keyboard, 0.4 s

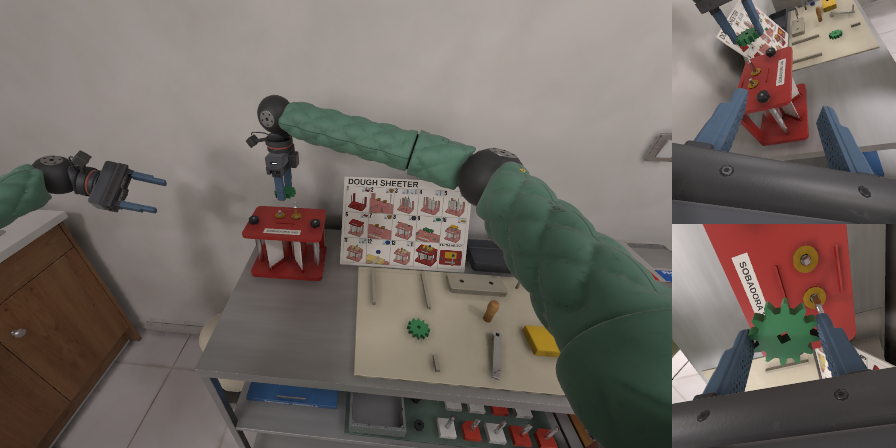R -143 405 719, 1 100 -1, 15 1 99, 57. L -449 368 623, 95 31 8, -11 55 -83, 65. Base. Camera 1565, 0 59 81, 100 0 0

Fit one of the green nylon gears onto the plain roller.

R> a27 f50 w35 q3 x10
